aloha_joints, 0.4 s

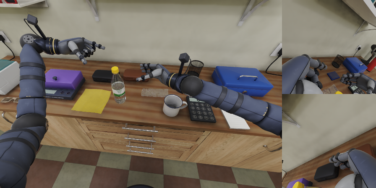R joints 69 38 -77 107 -149 22 -48, 570 57 1044, 1 98 -18, 99 -3 -11, 96, tips 15 -12 123, 21 106 124, 4 106 125, -13 107 122, -28 104 102. L joints 49 33 3 76 97 -93 22, 580 257 1114, -29 -89 -37, -94 33 -7, 72, tips 15 12 123, 16 -105 124, 6 -44 75, -10 -40 66, -22 -39 60. Torso joints 655. Camera 130 9 1367, 69 7 -72, 11 -99 0
[0.857, 0.574, 0.048, 1.323, 1.701, -1.622, 0.386, 0.75, 0.015, 0.012, 0.123, 0.016, -0.105, 0.124, 0.006, -0.044, 0.075, -0.010, -0.040, 0.066, -0.022, -0.039, 0.060, 1.197, 0.661, -1.350, 1.875, -2.602, 0.388, -0.830, 1.00, 0.015, -0.012, 0.123, 0.021, 0.106, 0.124, 0.004, 0.106, 0.125, -0.013, 0.107, 0.122, -0.028, 0.104, 0.102, 0.655]

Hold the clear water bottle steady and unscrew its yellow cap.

[0.961, 0.475, -0.061, 1.021, 1.721, -1.734, 0.212, 0.75, 0.015, 0.012, 0.123, 0.016, -0.106, 0.124, 0.007, -0.043, 0.075, -0.010, -0.040, 0.066, -0.021, -0.039, 0.060, 1.241, 0.528, -1.565, 1.590, -2.418, -0.017, -1.122, 1.00, 0.015, -0.012, 0.123, 0.021, 0.106, 0.124, 0.004, 0.106, 0.125, -0.013, 0.107, 0.122, -0.028, 0.104, 0.102, 0.656]
